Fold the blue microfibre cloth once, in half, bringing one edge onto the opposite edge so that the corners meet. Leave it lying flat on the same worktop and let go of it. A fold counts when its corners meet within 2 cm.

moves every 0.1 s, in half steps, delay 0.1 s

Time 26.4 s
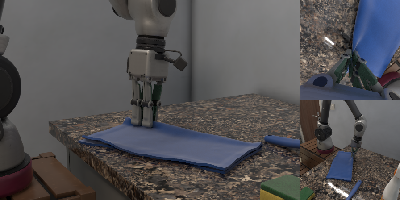C512 R500564512491599487441484421005

R507498507
hold
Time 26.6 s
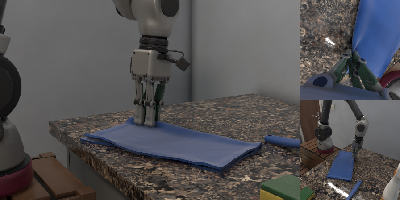C512 R502565514490599487439484422005

R499498499500502500500
hold
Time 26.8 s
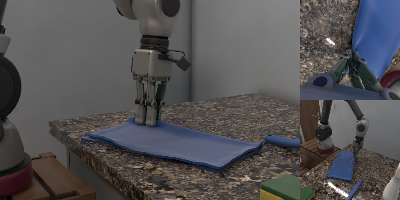C512 R502564515491599488439484423005

hold
R500496497
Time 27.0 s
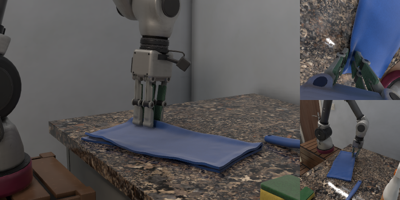C512 R502565515490599487438484423028

hold
R501494499500500500511
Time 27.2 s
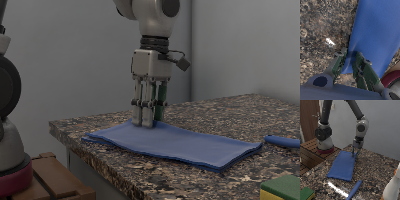C512 R502565514490599487438484423027

R504482504
R508466509501500501528
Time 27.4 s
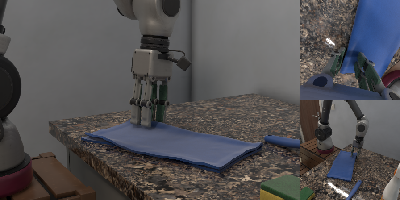C512 R502564515490599487438484423038

R507452507
R506444506500500500540
